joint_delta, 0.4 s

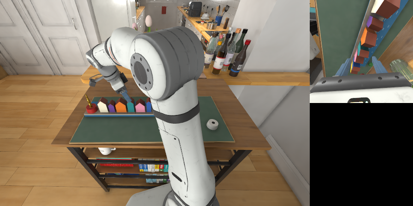R joints -24 16 96 -20 74 -69, 535 131 146, 6 -33 -94, 99 17 1, 65. Torso joints 455. Base. Head -15 42. Camera 4 128 553, 72 -19 -67, -26 -97 0

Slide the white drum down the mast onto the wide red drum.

R617412620534433408500 B500500500
